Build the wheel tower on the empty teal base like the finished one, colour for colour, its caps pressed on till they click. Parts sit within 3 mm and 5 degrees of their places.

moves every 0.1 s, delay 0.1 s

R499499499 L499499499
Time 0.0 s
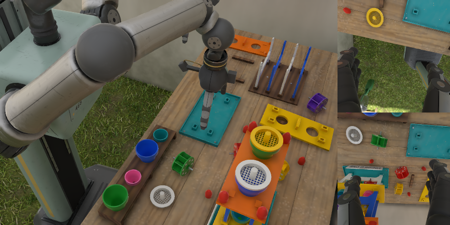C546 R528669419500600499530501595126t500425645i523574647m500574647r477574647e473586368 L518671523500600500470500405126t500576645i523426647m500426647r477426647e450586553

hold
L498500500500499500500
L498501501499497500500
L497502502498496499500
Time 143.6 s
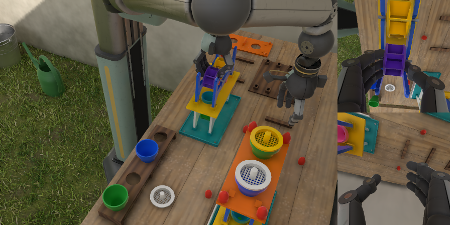C546 R583669413500600500509500600049t500466645i523533647m500533647r477533647e522571383 L534672462496600502591505458033t500526644i523476647m500475646r477475647e585567504

L499504500
L500504501
L500504501
L499504501
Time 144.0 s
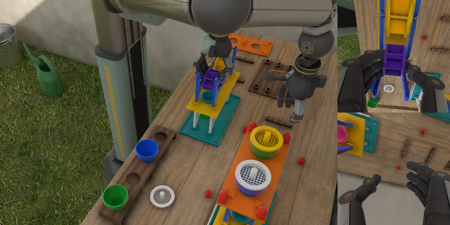C546 R583669413500600500509500600049t500466645i523533647m500533647r477533647e522571383 L534674461496600502591505459033t500526644i523476647m500475646r477475647e585568503

L499504502
L500504502
L500504501
L499504501
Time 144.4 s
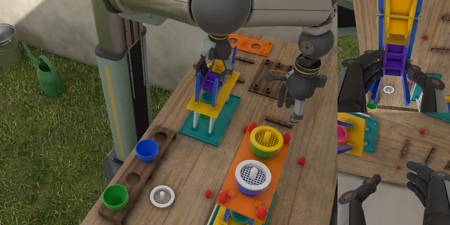C546 R583669413500600500509500600049t500466645i523533647m500533647r477533647e522571383 L534676461496600502591505459033t500526644i523476647m500475646r477475647e585570502

hold
L500499501
L500499501
hold
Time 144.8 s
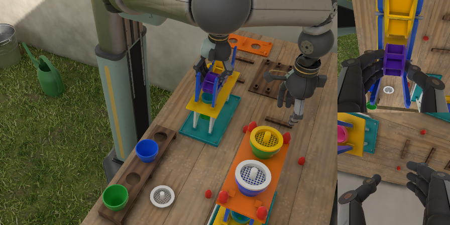C546 R583669413500600500509500600049t500466645i523533647m500533647r477533647e522571383 L534677461496600502591505459033t500526645i523476646m500475646r477475646e585570502

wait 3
L499500502t500491498i500506499m500505499r500505499
Lt500497500i500502500m500501500r500502500
Lt500501500i500499500m500499500r500499500
L500499502
Li500499500m500499500r500499500
Lt500501500i500499500m500499500r500499500
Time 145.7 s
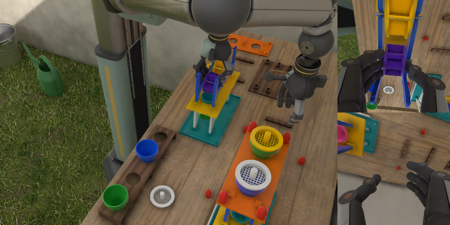C546 R583669413500600500509500600049t500466645i523533647m500533647r477533647e522571383 L534676461496600502591505459036t500528645i523474647m500474646r477474647e585570502

L499499501t500503500i500497500m500497500r500497500
L499496501t500507500i500493500m500494500r500494500
L500486501
L500475501t500504500m500496500r500496500
L499463502
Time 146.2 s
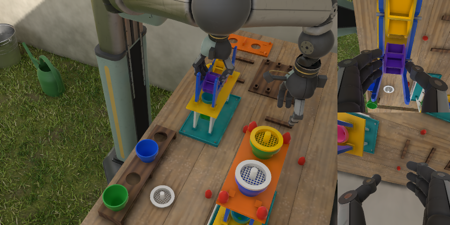C546 R583669413500600500509500600049t500466645i523533647m500533647r477533647e522571383 L535674461496600502591504459046t500533645i523469647m500469647r477469647e585568503

L502456504
L514461512
L529470521
L539482528e521488547
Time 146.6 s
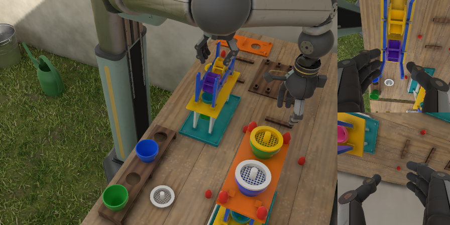C546 R583669413500600500509500600049t500466645i523533647m500533647r477533647e522571383 L537657463496600502591504459049t500534645i523467647m500467647r477467647e587558511

L544493532e521494550
L545498533e519500550
L544499532e516502550
L544498532e512502549
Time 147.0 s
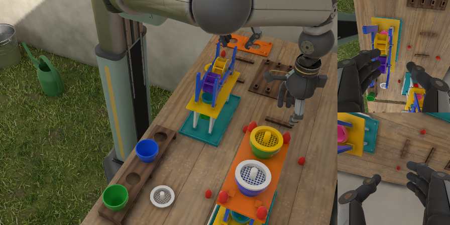C546 R584669413500600500509500600049t500466645i523533647m500533647r477533647e522571383 L556653476496600502591505459049t500534645i523467647m500467647r477467647e595555533

L544498532e508501548
L544498532501499500500e500493545
L545498533e497493543
L544499533e498501541
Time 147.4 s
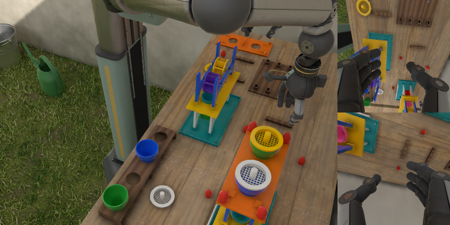C546 R583669413500600500509500600049t500466645i523533647m500533647r477533647e522571383 L575652491495600502591505459049t500534645i523467647m500467647r477467647e598554556

L542502536e499507541
L534508540e498511539
L528514544
L516521546
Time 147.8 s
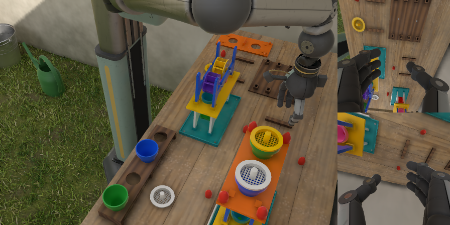C546 R583669413500600500509500600049t500466645i523533647m500533647r477533647e522571383 L593654507495600502591505460049t500534645i523467647m500467647r477467647e597556575

L506526548
L498528546
L494530545
L492531545
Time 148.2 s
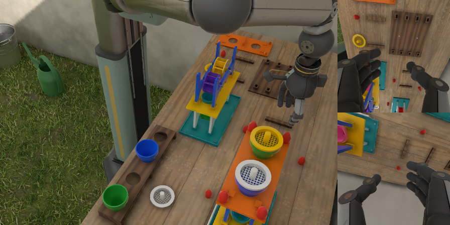C546 R584669413500600500509500600049t500466645i523533647m500533647r477533647e522571383 L597665527495600501591505460049t500534645i523467647m500467647r477467647e593567594

L492531545501500500500
L493531545
L492531545
L492530543500501500500e470536537
